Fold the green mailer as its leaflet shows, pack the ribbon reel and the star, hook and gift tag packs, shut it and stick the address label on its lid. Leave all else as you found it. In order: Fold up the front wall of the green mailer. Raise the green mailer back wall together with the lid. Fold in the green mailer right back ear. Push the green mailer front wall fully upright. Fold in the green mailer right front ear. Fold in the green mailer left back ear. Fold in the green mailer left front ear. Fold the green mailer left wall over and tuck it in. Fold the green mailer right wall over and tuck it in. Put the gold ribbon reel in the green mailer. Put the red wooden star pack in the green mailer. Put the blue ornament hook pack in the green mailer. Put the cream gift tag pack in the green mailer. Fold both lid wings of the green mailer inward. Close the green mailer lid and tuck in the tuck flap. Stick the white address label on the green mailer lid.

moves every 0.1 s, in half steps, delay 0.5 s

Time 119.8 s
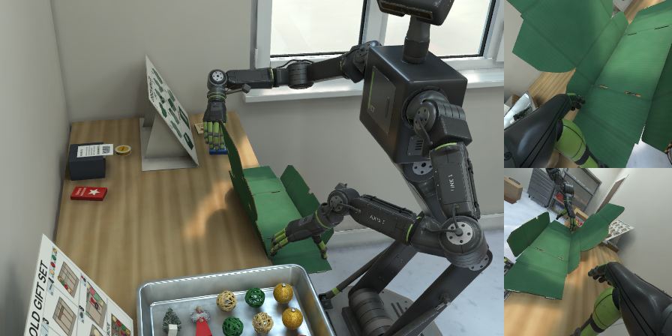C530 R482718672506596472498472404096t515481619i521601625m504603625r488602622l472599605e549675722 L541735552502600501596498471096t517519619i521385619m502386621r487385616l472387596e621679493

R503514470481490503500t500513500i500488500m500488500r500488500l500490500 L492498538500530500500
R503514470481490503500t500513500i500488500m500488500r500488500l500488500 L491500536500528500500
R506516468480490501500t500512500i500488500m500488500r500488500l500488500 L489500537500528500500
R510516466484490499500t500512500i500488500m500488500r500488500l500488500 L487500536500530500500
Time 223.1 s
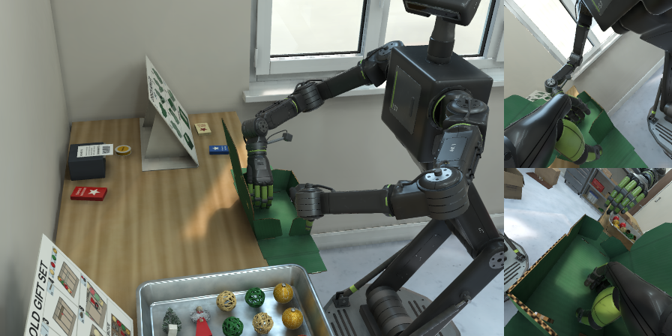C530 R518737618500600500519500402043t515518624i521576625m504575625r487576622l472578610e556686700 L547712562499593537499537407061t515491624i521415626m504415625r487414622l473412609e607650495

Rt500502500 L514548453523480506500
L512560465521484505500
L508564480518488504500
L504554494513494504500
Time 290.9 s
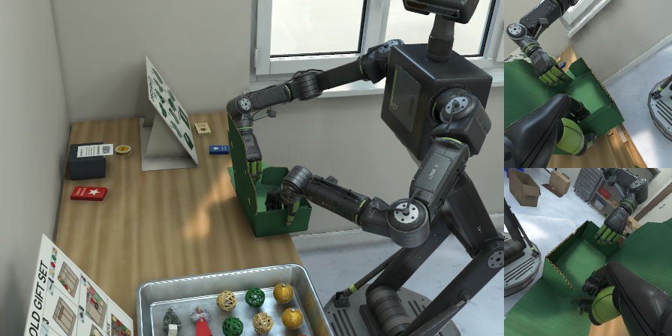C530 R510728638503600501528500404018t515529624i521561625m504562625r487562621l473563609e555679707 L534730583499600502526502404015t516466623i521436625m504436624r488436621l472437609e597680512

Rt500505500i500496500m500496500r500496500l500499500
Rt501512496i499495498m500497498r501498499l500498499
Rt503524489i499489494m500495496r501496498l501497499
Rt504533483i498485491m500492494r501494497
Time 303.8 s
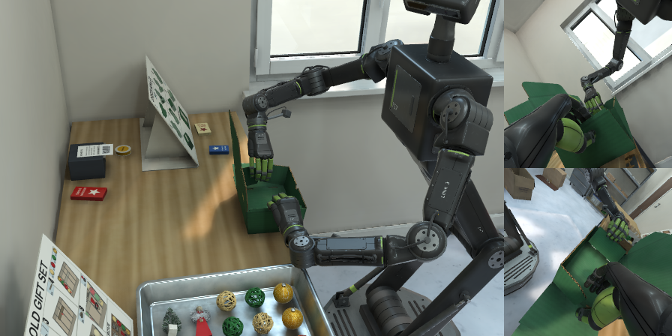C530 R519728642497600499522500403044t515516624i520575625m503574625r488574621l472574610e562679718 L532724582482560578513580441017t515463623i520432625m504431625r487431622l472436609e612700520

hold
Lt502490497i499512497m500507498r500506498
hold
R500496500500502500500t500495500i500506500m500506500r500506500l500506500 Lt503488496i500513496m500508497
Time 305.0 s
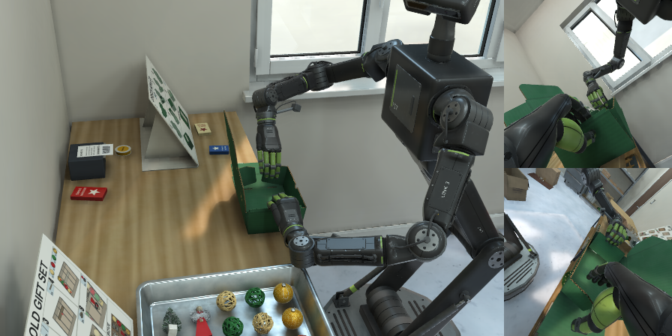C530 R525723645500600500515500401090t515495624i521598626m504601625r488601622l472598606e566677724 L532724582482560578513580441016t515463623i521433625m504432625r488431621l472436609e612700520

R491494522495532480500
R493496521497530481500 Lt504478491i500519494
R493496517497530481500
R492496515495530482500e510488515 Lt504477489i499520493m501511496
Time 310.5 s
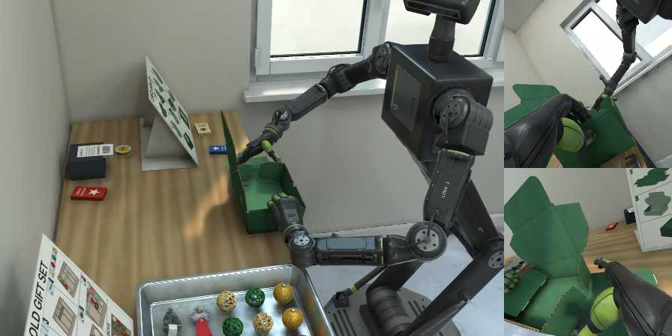C530 R515728649516550415402500482096t516471615i522629609m504631614r486631608l469622588e590683737 L532724582482560578514580441013t516462623i521434625m504433624r487433621l472436609e612700520

R495498494496498500500 Lt501497499i500508498m500503499r501503499
R493496495496498500500
R496498496495498498500
Lt500498500r500503500
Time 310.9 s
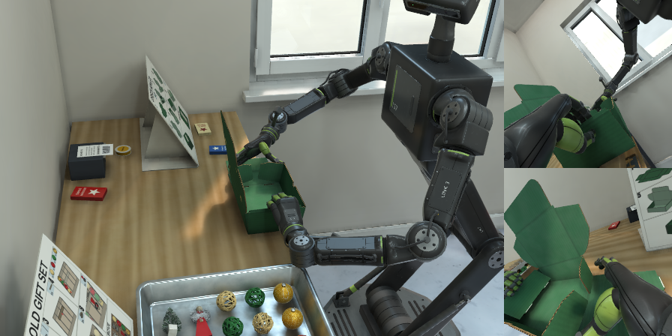C530 R514728648518546413402500480096t514464607i521630607m504632608r487630604l469625584e590687734 L532724582482560578513580441014t516463622i521434625m504433625r487432621l472436609e612700520

Li500508498
hold
Lr500504499
Ri504504497m500499502r496498502l496501499
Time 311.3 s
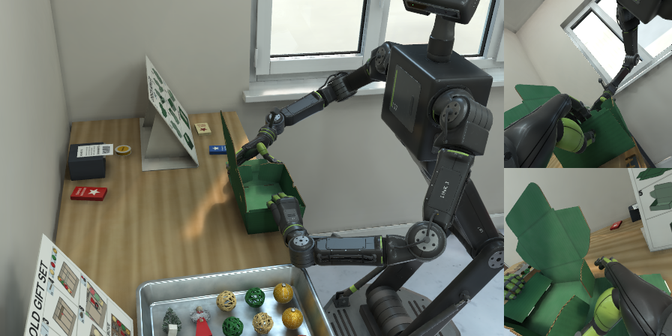C530 R512728647520542411402500478096t515464606i521630607m504631608r487630604l469625584e589689731 L532724582482560578513580442015t516463623i521433625m504432625r488432621l472436609e612700521

hold
Ri504504497l496501499
Ri502503498m500499502r499499502l496501499
Rm500498502r500499502l496501499
Ri500502498l496500499
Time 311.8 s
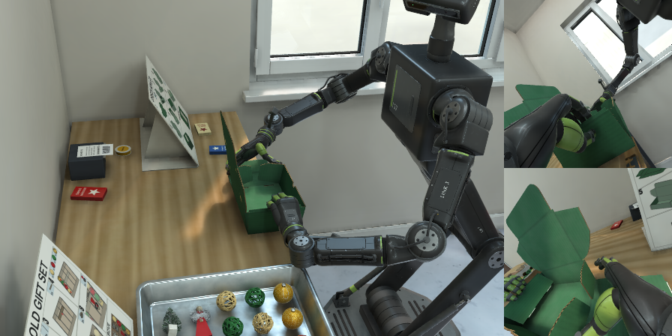C530 R511728647521540411403500478096t515464606i521630607m504631608r487630604l469625584e589690731 L532724582482560578514580442015t515462623i521433625m504432625r487431621l472436609e612700521

Ri500502498m500498502r500501500l498501499
Rm500498502l499499501
Ri500501500l501498503
Rm500500501r500501500l501498502
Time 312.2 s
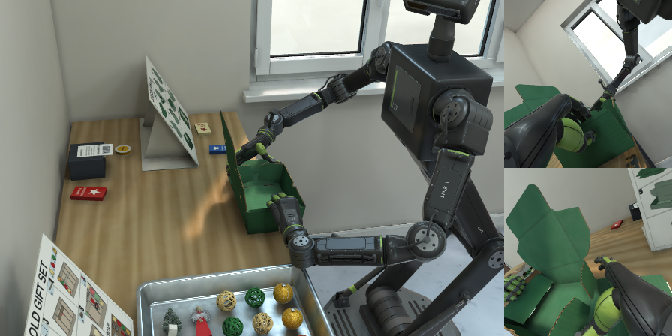C530 R511728647521540411403500478096t515464606i526635604m505630611r483629606l464626583e589690731 L532724582482560578514580442015t515462623i521433625m504432625r487431621l472436609e612700521

Ri500501500r500501500l501499501
Ri500502499r500501500l500499501
Ri500502498m500501500r500502499
Ri500501499m500498502r500501500
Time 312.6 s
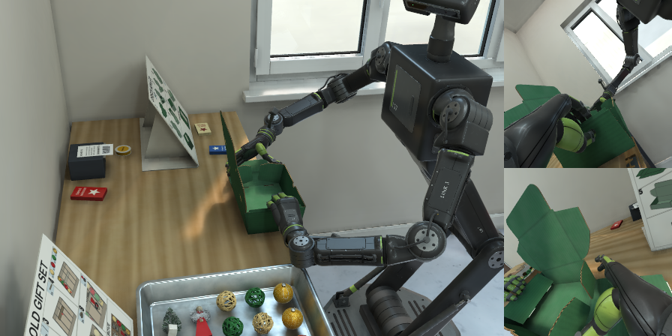C530 R511728647520540411403500478096t515464606i526637601m505627613r483629607l461625582e589690731 L532724582482560578514580442015t515462623i521433625m504432625r487431621l472436609e612700521

Ri500501499m500501501r500501500
Rm500501500r500501500
Rm500503499r500502499
hold
Ri500501500m500502500r500502499
Rm500502500
Ri500501499r500502499
Ri500501498m500502499r500502499
Rm500502499
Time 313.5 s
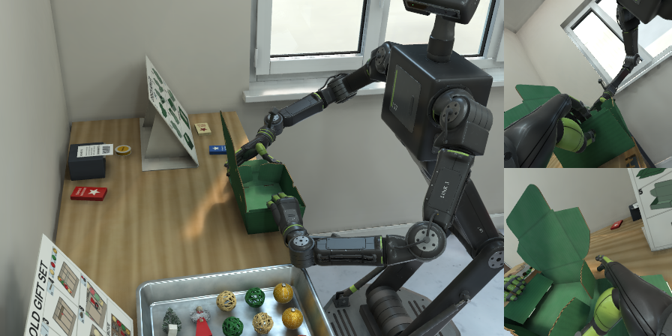C530 R511728647520540411403500478096t515464606i526641600m504628615r483632607l462623585e589690731 L532724582482560578514580442015t515462623i521433625m504432625r487431621l472436609e612700521

Ri500501499r500502499
Rr500502499
Rm500501500r500502499
R503498496m500505499r500505496
R504500496r500505495
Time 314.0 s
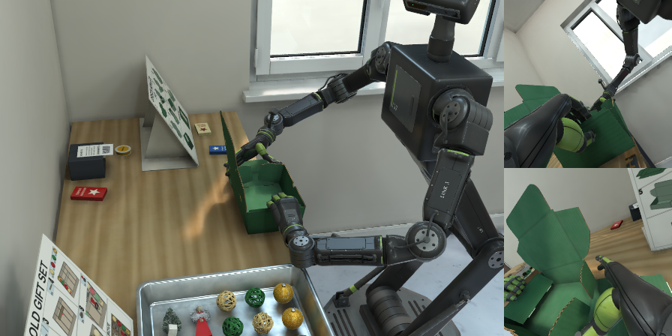C530 R511728647520540411403500478096t515464606i526642599m504632614r483636605l462623585e589690731 L532724582482560578514580442015t515462623i521433625m504432625r487431621l472436609e612700521

R505502493498500501500m500505498r500504496
R508502489m500506497
R509502487497500499500m500506497e499500498
R509502487m500505497
R506500490498500501500m500505497
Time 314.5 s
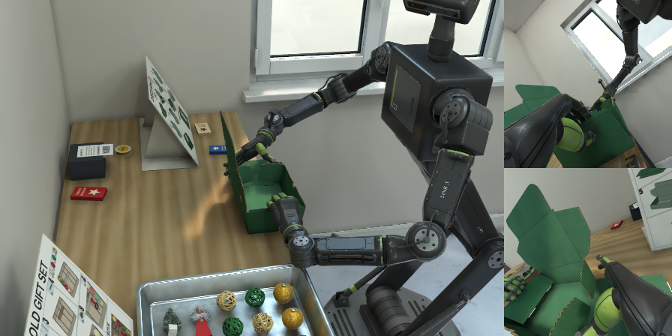C530 R511728647520540411402500478096t515464606i527643598m504636613r483641602l462623585e589690731 L532724582482560578514580442015t515462623i521433625m504432625r487431621l472436609e612700521

R506500490498500501500m500505497
R504500494m500505497
Rm500504496
hold
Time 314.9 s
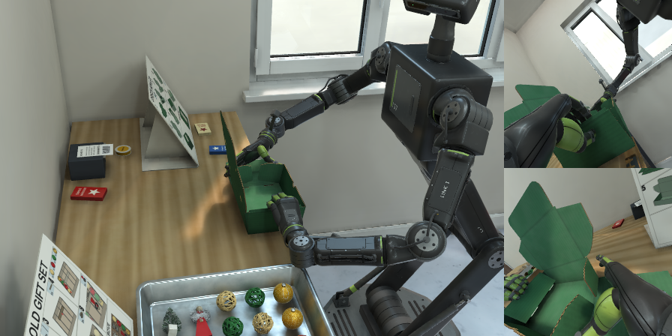C530 R513729644521539410403500478096t515464606i527643598m504644610r483643599l462623585e589691730 L532724582482560578514580442015t515463623i521433625m504432625r487431621l472436609e612700521

hold
R503498496
R504498496500502500500
R507500496499504498500
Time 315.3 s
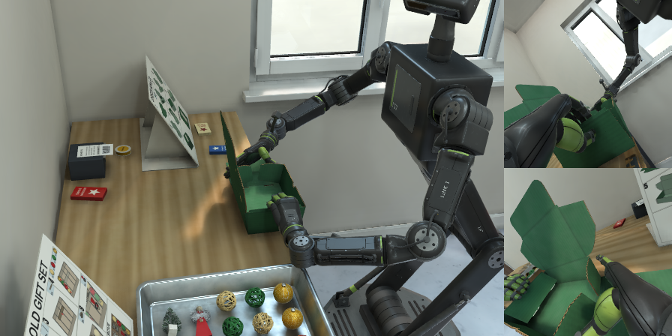C530 R514729643520538410402500478096t515464606i527643598m504650606r483643599l462623585e589692729 L532724582482560578514580442015t515462623i521433625m504432625r487431621l472436609e612700521

R507500496
R506498495498504501500
R505498493
R504498491500502500500
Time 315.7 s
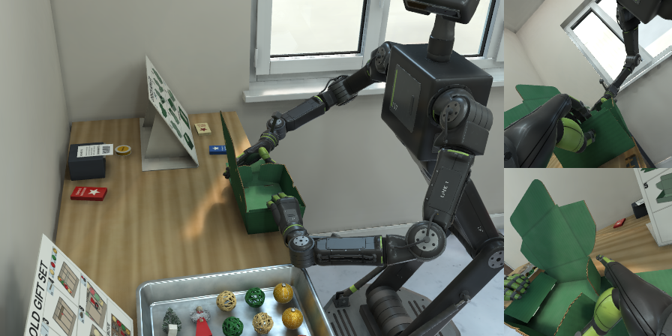C530 R514729643520538410402500478096t515464606i527643598m504652603r483643599l462623585e589692729 L532724582482560578514580442015t515462623i521433625m504432625r487431621l472436609e612700521

R503498492
R497498495
R494498496
R494498496
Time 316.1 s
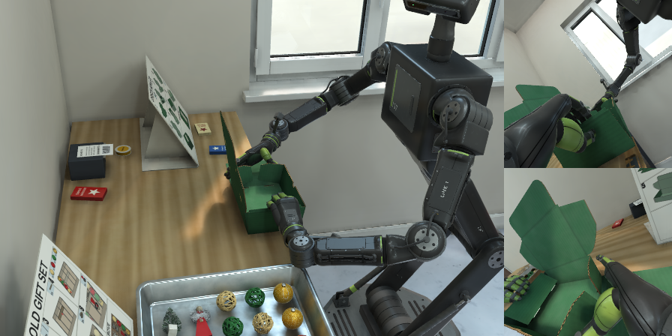C530 R515729642518537409402500481096t515464606i527643598m504652603r483643599l462623585e591692730 L532724582482560578514580442015t515462623i521433625m504432625r487431621l472436609e612700521

R496498497500498500500
R500498496500494500500
R501498493500494500500
R501498493500496500500
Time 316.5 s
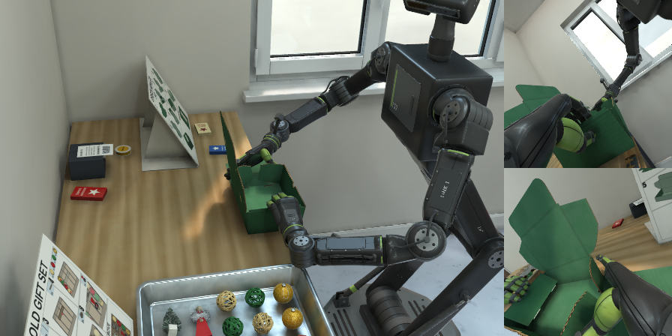C530 R514729641517537409402500481096t515464606i527643598m504652603r483643599l462623585e590692730 L532724582482560578514580442015t515462623i521433625m504432625r487431621l472436609e612700521

R502498495500496500500
hold
hold
hold
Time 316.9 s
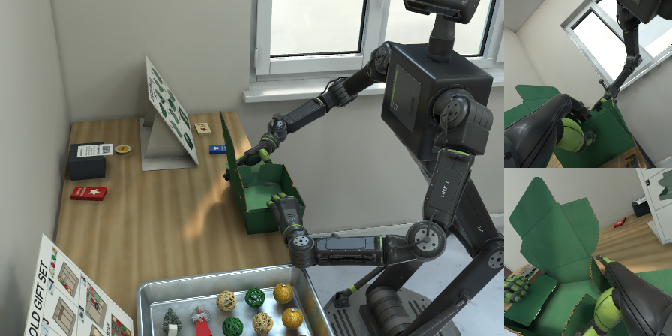C530 R514729640520537409402500479096t515463606i527643598m504652603r483643599l462623585e589693728 L532724582482560578514580442015t515463623i521433625m504432625r487431621l472436609e612700521

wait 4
R502500495t500501500i495490508m500483506r505487506l507502498
Rm500481505
R501498493i495491507l506501499
Rt501501501i497490506
R503498492i498491505m500495500l501500500
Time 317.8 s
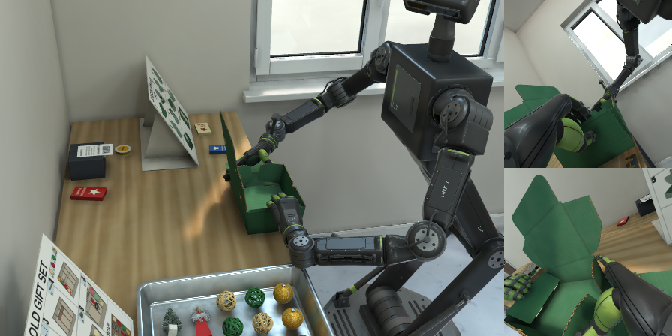C530 R514729639522537410403500476096t515463606i527643598m504652603r483643599l462623585e588693728 L532724582482560578514580442015t515463623i521433625m504432625r487431621l472436609e612700521

R503500492t502502502i499491504
R503500492i500492504m500498500
R503500492i500493504
hold
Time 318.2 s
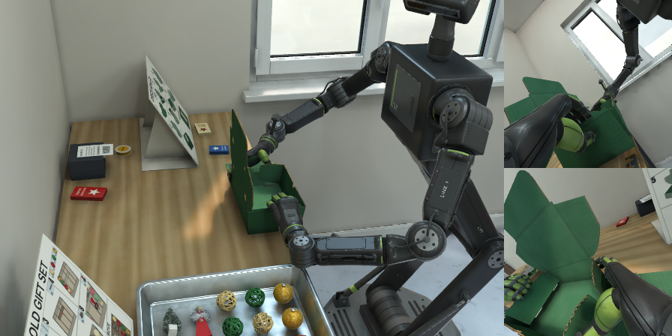C530 R514729639521537410403500477096t514463605i521635604m504634608r488630605l469625583e588693727 L532724582482560578514580442015t515463623i521433625m504432625r487431621l472436609e612700521

R504498494t502502502i501495504
Ri501495504
hold
Rt502502502
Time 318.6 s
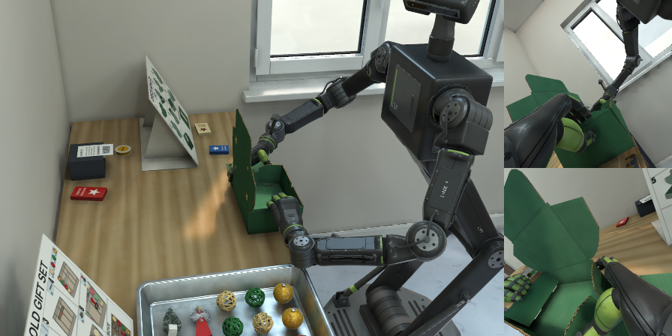C530 R513729639521537410403500477096t514463605i520629606m504630608r488630605l469625583e588693727 L532724582482560578514580441015t515462623i521433625m504432625r487431621l472436609e612700521

Ri501496503
hold
hold
Ri500497503
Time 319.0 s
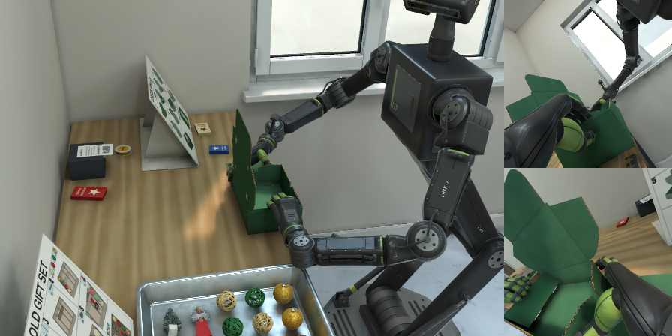C530 R513729639521537410403500477096t515463606i521629607m504630608r488630605l469625583e587693727 L532724582482560578514580441015t515462623i521433625m504432625r487431621l472436609e612700521

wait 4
Ri500497502
hold
Ri500497501
Ri500498501
hold
hold
L504510503493500499500t501493498i499512497m501506499r501506498
L503510505487500496500t502489496i499515496m501508498
L504510507479500495500r501506498
L504510507474500493500t502488496i499514496l500501500
Ri501498501 L503512510471500492500m500506498l500502500
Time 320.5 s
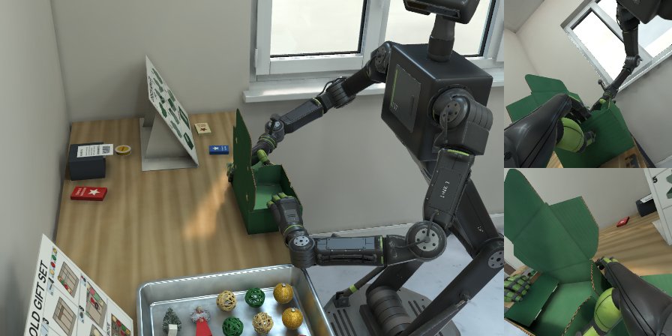C530 R513729638522537410403500476096t515463606i521629607m504630608r488630605l469625583e587693727 L532724582482560578514580441015t515462623i521433625m504432625r487431621l472436609e612700521

L503514510469500491500
L503518510468500489500
Rt502502502 L502522513467500488500t501489496r500504499l501503500e475470486
L502524513467500488500
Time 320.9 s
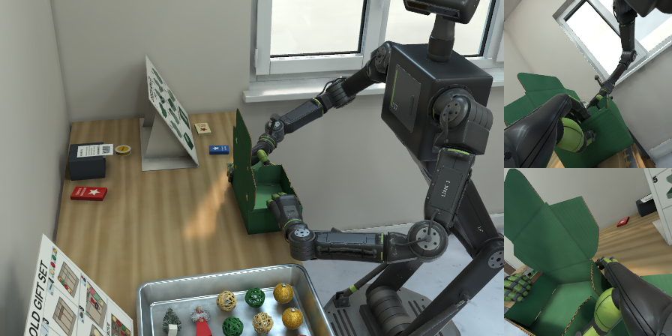C530 R513729638522537410403500476096t515463606i521629607m504630608r488630605l469625583e587693727 L532724583483569571515573433011t516461622i521436625m505435625r488433621l472436609e612698518

Ri501498502 L504528512468500489500t501486494i501508497r500499501l501504499
L504530512468500489500
Rt503502502 L503532514468500489500
L504534516468500489500t501489497r500501500l500503499
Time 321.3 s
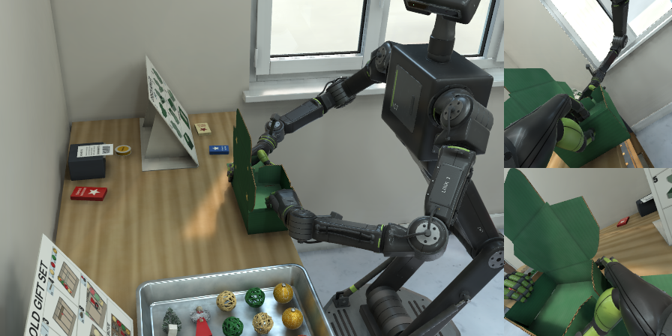C530 R513729638522537410403500476096t515464606i521630607m504630608r488630605l469625583e587693727 L532725583487584553519555418007t516459622i520438624m504437624r488435620l472434610e610693514

Rt504502502 L505536515470500490500
Rt505502502 L504528512476500492500
L503522510481500494500
L504516507487500496500t502485494i499507498m500501500
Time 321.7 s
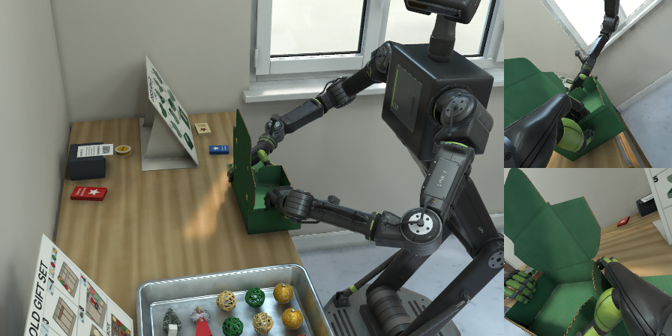C530 R513729638522537410403500476096t514464606i521630607m504630608r488630605l469625583e587693727 L531726583491593535521536409004t516457620i521438624m504437624r488434621l473434610e604685511

L505514506492500497500t503484494i499506499
hold
hold
Rt504502501 Li500507498
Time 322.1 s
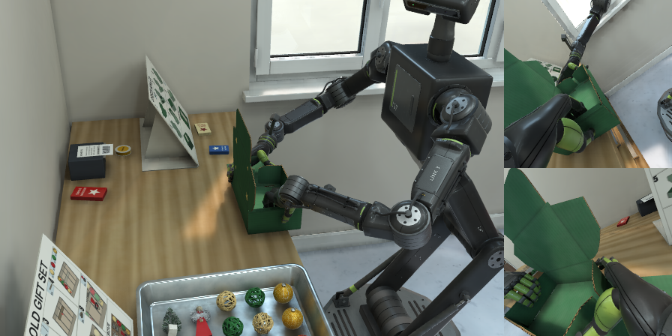C530 R513729638522537410403500476096t514464606i521630607m504630608r488630605l469625583e587693727 L531730584497599513523513403006t515460622i521439624m504438623r488435621l473437609e598682512

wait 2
Rt504503502 Lt504474487i499513495m500505498r500502500
L504512504t506467481i499517493m500507498r500503499l500501500
Lt506467480i499517493r500503499
L504512504i499518493m500507498r500503499
Ri499498501
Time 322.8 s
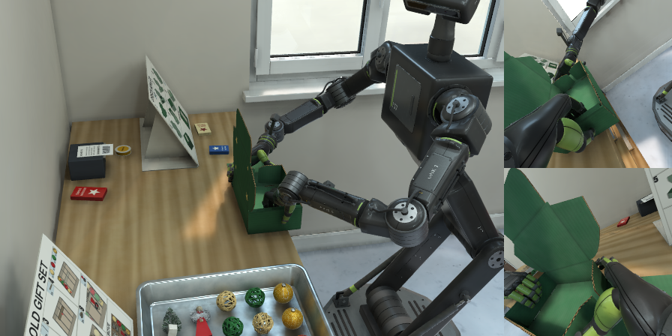C530 R513729638522537410403500476096t515463606i522630607m504630608r488630605l469625583e587693727 L531731584498600508523508403006t515460622i521439624m504438624r488435621l473437609e596681513

Ll500502500
Rt503503502 L503512505r500502500
hold
Rt503502502 Lt505470482m500508496r500503500
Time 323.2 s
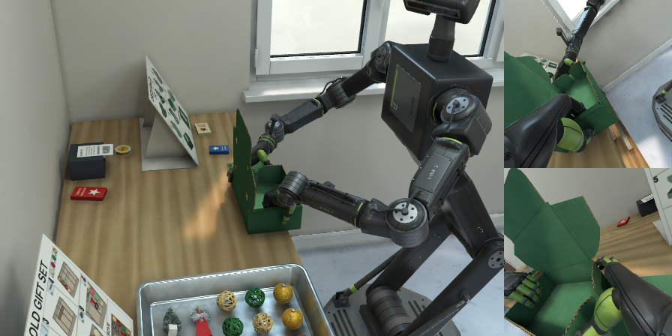C530 R513729638522537410403499476096t515463605i522630607m504630608r488630605l469625583e587693727 L531731583498600508523508403003t515457621i521440624m504439624r488437620l473437609e596681513

hold
hold
Lm501507497r500504499
Rt503502501
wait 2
L504514504
L504516504
Rt503501501 L504518503
Ri501498502
L504520503
L504522503
L503524501
hold
Rt503501500i500498501 L504526500
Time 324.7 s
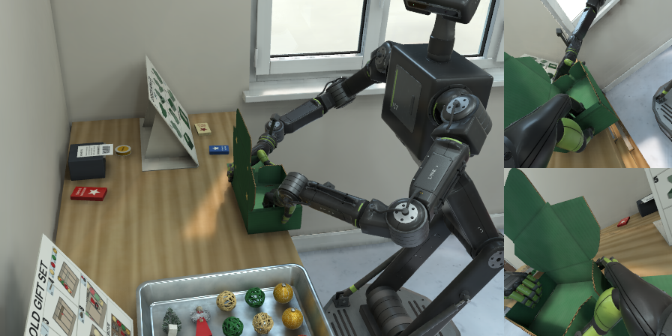C530 R513729638522537410403499476096t515463605i521630607m504630608r488630605l469625583e587693727 L531731583497600508522509403003t515457621i520440624m505439623r488438621l472437609e596681513

L504528500
L504530500
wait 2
Rt502500500
hold
Ri500497502
Rt502500500
hold
Lt504477488i500514495m500506498r500503499
L504526503t501492497i500505499m500502500r500501500l500501500
L504524503t500501500i500499500m500499500r500499500l500499500e496500504
L504518504t500503500i499497500m500497500r500497500l500496500
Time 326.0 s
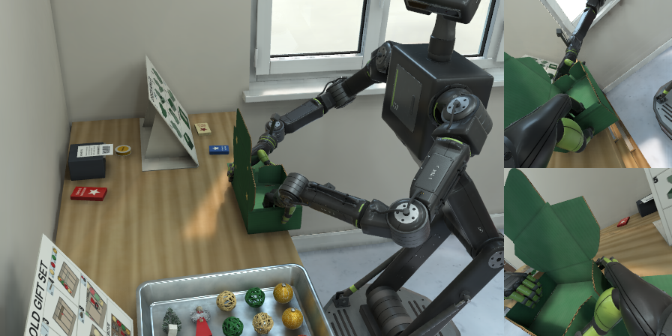C530 R513729638522537410403499476096t515463605i521630607m504630608r488630605l469625583e587693727 L531731583497600509522510403003t515457621i520440624m505439623r488438621l472437609e597681513

L504504504t500503500i500495500m500495500r500495500
L504496504i500497500l500496500
Ri499499501 L504494503i500498500
L502494504t501498499r500501500
Lr500501500
Rt501501500i500499500 Li500501500
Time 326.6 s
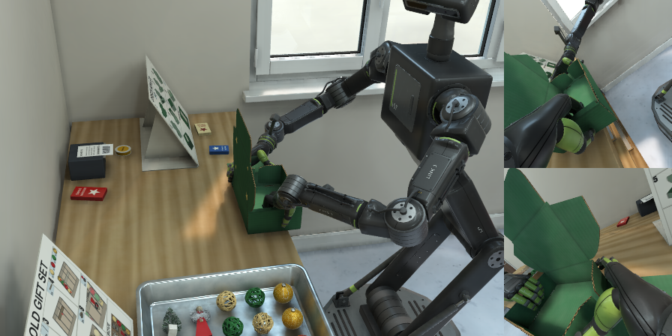C530 R513729638522537410403500476096t515463605i521629607m504630608r488630605l469625583e587693727 L531734584498600508523508403010t515461621i520437624m505436623r487436621l472435609e596681513

Lt501495498
Rt500501500 Lt501494498
hold
Ri500500501 Lt502493498i500502500
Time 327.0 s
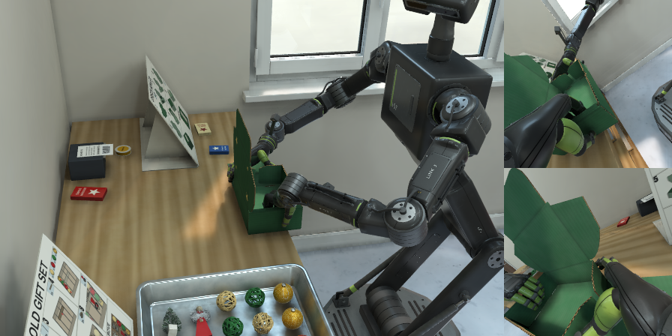C530 R513729638522537410403500476096t516463605i521629608m504630608r488630605l469625583e588693727 L532733585498600508523508403017t514465622i520433624m505433624r487433621l473432609e596681513

Lt502493497i500502499
Ri501500501 Lt502492497
hold
Lt501505502i501497501m499497501l500499500
Rt502500500i501499500 Lt501502502i501500501m499499501r500502500l500501500
L503496501500500504500t501496500i500503500m500501501
L504498500498502510500t501489497i500506498m500503499r500501500
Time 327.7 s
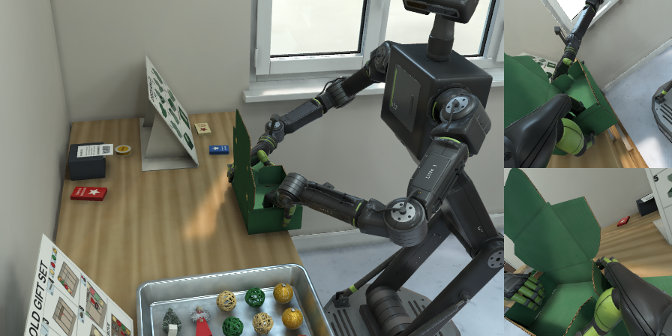C530 R513729638522537410403500476096t514463605i520630607m504630608r488630605l469625583e587693727 L532733585498600508523508403016t515465622i520434625m505433624r487433621l473432609e596681513

L504498500499502516500t501492498i500503499m500502500r500501500
L504498500500502522500t500496499m500501500l500502500
Rt501500500 L507496501499502525500t500499500
L507496501499502525500t500501501i500500501l500502500
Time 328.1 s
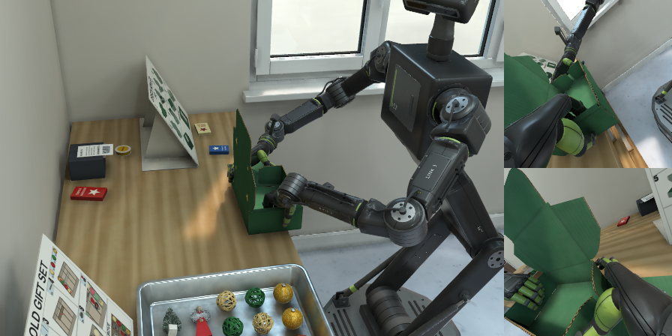C530 R513729638522537410403500476096t515463605i521630607m504630608r488630605l469625583e587693727 L532733585498600508523508403021t515468623i521432625m504431625r487433621l473432609e596681513

Ri499500500 L505498502498502523500t500501501i500499501m500499501
L505500502498502523500t500501500
L506500499498502523500m500499500
Rt500501500 L505500497500502522500
